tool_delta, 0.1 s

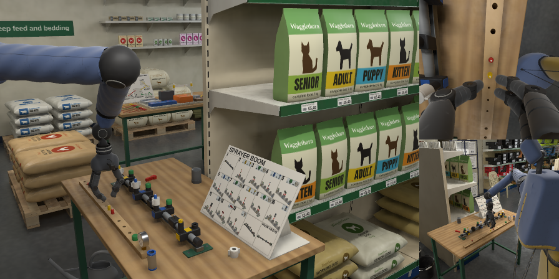R -424 646 1455, 0 100 -1, -84 -1 -54, 23, tips 0 -23 177, 15 22 178, -15 22 178. Base. Camera 1584, 0 28 96, 100 1 0

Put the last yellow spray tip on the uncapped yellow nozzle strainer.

R500501515500499500500i500500500m500500500 B500500500
